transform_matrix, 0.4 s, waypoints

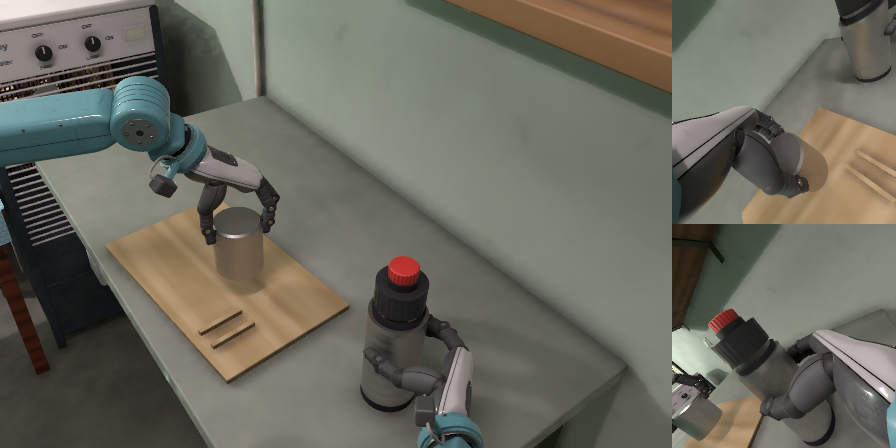R 622 47 104, 1 98 -17, 100 -1 1, 64, tips 15 9 124, 21 88 126, 4 88 125. L 580 325 125, 0 0 -100, -97 26 0, 64, tips 15 -7 124, 21 -85 125, 4 -86 125. Camera 217 -274 673, 54 58 -61, 75 -65 4
right matrix: -0.005 1.000 0.012 0.622 0.174 -0.011 0.985 0.047 0.985 0.007 -0.174 0.104; gripper: 0.064; thumb: 0.015 0.009 0.124; index: 0.021 0.088 0.126; middle: 0.004 0.088 0.125
left matrix: -0.257 -0.966 -0.004 0.580 -0.966 0.257 0.002 0.325 -0.001 0.005 -1.000 0.125; gripper: 0.064; thumb: 0.015 -0.007 0.124; index: 0.021 -0.085 0.125; middle: 0.004 -0.086 0.125

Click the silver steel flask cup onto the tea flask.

right matrix: -0.004 1.000 0.011 0.622 0.174 -0.010 0.985 0.047 0.985 0.006 -0.174 0.104; gripper: 0.050; thumb: 0.018 0.046 0.116; index: 0.020 0.064 0.123; middle: 0.005 0.074 0.123
left matrix: -0.257 -0.966 0.004 0.589 -0.966 0.257 0.002 0.257 -0.003 -0.003 -1.000 0.248; gripper: 0.049; thumb: 0.017 -0.040 0.119; index: 0.020 -0.061 0.122; middle: 0.004 -0.074 0.123
